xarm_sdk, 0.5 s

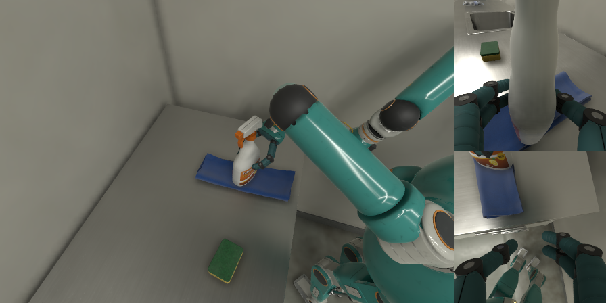R 311 143 1034, 29 23 -93, 62 -78 0, 34, tips 0 -26 145, 12 25 147, -12 25 146. L 435 348 1013, -22 85 -48, 97 26 1, 50, tips 0 34 145, 12 -33 146, -12 -32 147. Camera 81 613 1620, 54 -28 -79, -46 -89 0
right.set_servo_cartesian([311.4, 143.1, 1033.5, 179.8, -21.8, 38.5])
right.set_gripper_position(231)
right.move_thumb(0.0, -26.5, 145.3)
right.move_index(11.5, 24.7, 146.6)
right.move_middle(-11.5, 25.2, 146.5)
left.set_servo_cartesian([435.0, 348.1, 1012.6, 178.8, -61.5, 106.2])
left.set_gripper_position(335)
left.move_thumb(0.0, 33.9, 145.1)
left.move_index(11.5, -33.3, 146.4)
left.move_middle(-11.5, -32.5, 146.5)

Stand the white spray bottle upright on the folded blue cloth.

right.set_servo_cartesian([311.3, 143.1, 1033.9, 179.8, -21.8, 38.5])
right.set_gripper_position(236)
right.move_thumb(0.0, -26.7, 145.7)
right.move_index(11.5, 25.0, 146.7)
right.move_middle(-11.5, 25.7, 146.7)
left.set_servo_cartesian([435.1, 347.9, 1012.9, 179.0, -61.4, 106.0])
left.set_gripper_position(391)
left.move_thumb(0.0, 38.8, 145.3)
left.move_index(11.5, -38.2, 146.5)
left.move_middle(-11.5, -37.2, 146.6)
